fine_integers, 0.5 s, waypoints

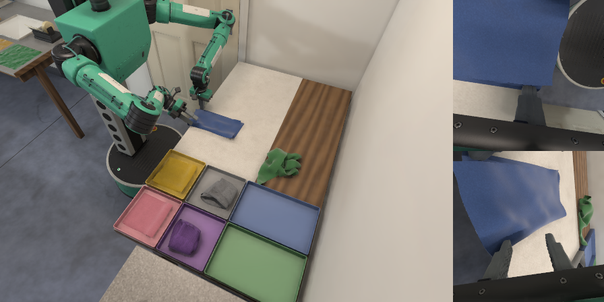R 457 -31 42, 80 13 -58, 59 0 81, 50. L 439 100 14, 0 -1 -100, -100 -1 0, 0. Base. Camera 1018 -820 1013, -26 56 -79, 90 43 0
45725,-3079,4246,16291,17443,9658,5033,43871,9965,1414,22255,-22129,85,0,0,0,0

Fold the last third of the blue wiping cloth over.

46366,-3043,3757,16185,17400,9691,5033,43940,9961,1346,22272,-22147,12,8,3,-8,-2
